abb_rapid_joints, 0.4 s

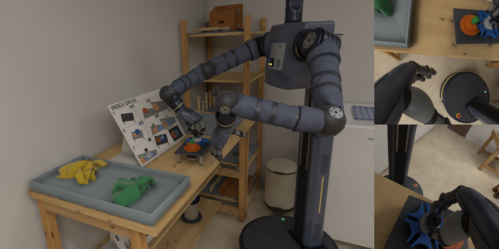R joints 69 6 -85 50 -73 96 86, 492 -21 960, -14 -18 -97, -78 62 -1, 23, tips 15 28 124, 25 65 125, 7 66 125, -10 42 56, -22 42 51. L joints 25 45 -19 96 78 -101 25, 424 264 999, -68 -35 -64, -73 27 63, 96, tips 15 12 123, 21 -106 124, 4 -106 125, -13 -107 122, -28 -104 102. Torso joints 826. Base. Camera 749 1161 1375, -17 -94 -30, -98 19 -5
T_ROB_R: MoveAbsJ [69.3,5.9,-84.6,49.7,-72.9,95.7,86.0], vmax, fine, tool0;
T_ROB_R: g_MoveTo 22.5;
T_ROB_R: Set_thumb [14.9,28.2,124.0];
T_ROB_R: Set_index [24.5,65.1,125.3];
T_ROB_R: Set_middle [6.5,66.3,125.1];
T_ROB_R: Set_ring [-9.8,42.4,56.1];
T_ROB_R: Set_little [-21.9,41.8,50.7];
T_ROB_L: MoveAbsJ [25.0,45.2,-19.5,95.7,77.8,-100.6,25.4], vmax, fine, tool0;
T_ROB_L: g_MoveTo 96.0;
T_ROB_L: Set_thumb [15.0,12.0,123.1];
T_ROB_L: Set_index [21.1,-105.7,124.2];
T_ROB_L: Set_middle [4.0,-106.2,125.3];
T_ROB_L: Set_ring [-12.6,-106.9,121.5];
T_ROB_L: Set_little [-28.1,-104.4,102.2];
Set_torso [826.0];
Set_base [0.0,0.0,0.0];

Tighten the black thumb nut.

T_ROB_R: MoveAbsJ [62.7,25.3,-78.7,76.4,-77.5,65.7,132.0], vmax, fine, tool0;
T_ROB_R: g_MoveTo 8.0;
T_ROB_R: Set_thumb [16.0,42.1,119.5];
T_ROB_R: Set_index [22.9,57.6,123.2];
T_ROB_R: Set_middle [5.9,58.7,122.1];
T_ROB_R: Set_ring [-9.9,41.9,56.2];
T_ROB_R: Set_little [-21.3,41.2,51.4];
T_ROB_L: MoveAbsJ [25.1,45.2,-19.5,95.5,77.8,-100.7,25.3], vmax, fine, tool0;
